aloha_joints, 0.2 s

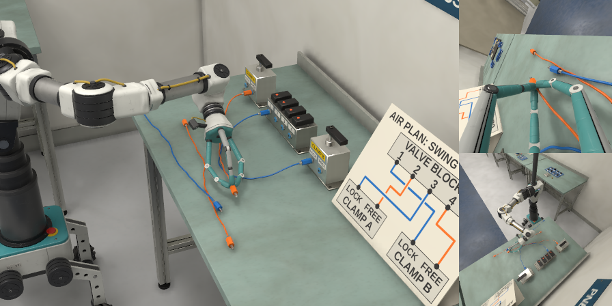R joints 122 66 -117 87 -140 109 107, 549 -694 933, -10 -88 -46, 5 45 -89, 2, tips 0 -5 198, 8 2 199, -8 2 199. Torso joints 219. Base. Camera 64 -1983 1947, 29 78 -56, 93 -36 -1
[2.129, 1.156, -2.042, 1.518, -2.441, 1.896, 1.875, 0.01, 0.000, -0.005, 0.198, 0.008, 0.002, 0.199, -0.008, 0.002, 0.199, 0.219, 0.000, 0.000, 0.000]

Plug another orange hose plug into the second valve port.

[2.237, 1.194, -2.099, 1.685, -2.465, 1.860, 1.828, 0.00, 0.000, -0.003, 0.197, -0.002, -0.001, 0.196, 0.002, -0.001, 0.196, 0.216, 0.000, 0.000, 0.000]
